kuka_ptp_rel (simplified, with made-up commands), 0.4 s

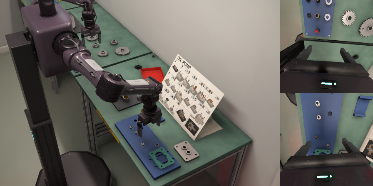R joints 91 85 -120 107 -61 -8 9, 350 -429 82, 1 1 -100, 98 17 1, 109. L joints 101 80 -114 118 -77 -5 38, 371 354 172, 0 0 -100, 100 1 0, 98. Torso joints 894. Base. Camera -247 -1406 1256, 38 68 -63, 87 -49 0

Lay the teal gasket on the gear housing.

R: PTP_REL {A1 -2.94, A2 3.04, A3 1.54, A4 -14.03, A5 1.79, A6 6.92, A7 -8.93}
L: PTP_REL {A1 -0.02, A2 -0.08, A3 0.00, A4 -0.08, A5 0.02, A6 0.03, A7 -0.01}
